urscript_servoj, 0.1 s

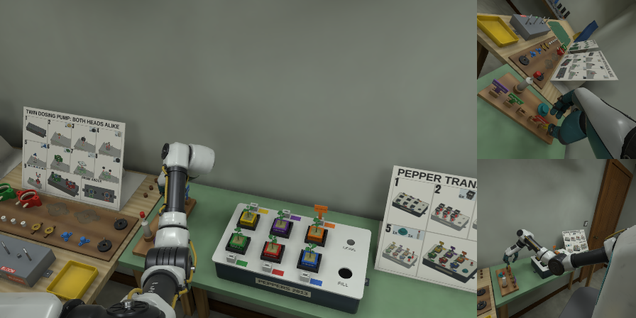R joints 49 -3 64 31 -87 -69, 646 -109 130, 21 -2 -98, 31 95 5, 16, tips 15 32 124, 24 62 125, 6 62 125, -10 40 66, -22 39 59. Torso joints 424. Base. Camera -259 -368 997, 78 5 -63, 2 -100 -6
servoj([0.8573, -0.0518, 1.1147, 0.5412, -1.5225, -1.1968])
rq_move(213)
set_thumb([0.015, 0.032, 0.124])
set_index([0.024, 0.062, 0.125])
set_middle([0.006, 0.062, 0.125])
set_ring([-0.010, 0.040, 0.066])
set_little([-0.022, 0.039, 0.059])
set_torso([0.424])
set_base([0.000, 0.000, 0.0000])

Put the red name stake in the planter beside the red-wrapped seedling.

servoj([0.8472, -0.0618, 1.0634, 0.5336, -1.4680, -1.2238])
rq_move(212)
set_middle([0.006, 0.063, 0.125])
set_little([-0.021, 0.039, 0.059])
set_base([0.000, 0.000, -0.0005])
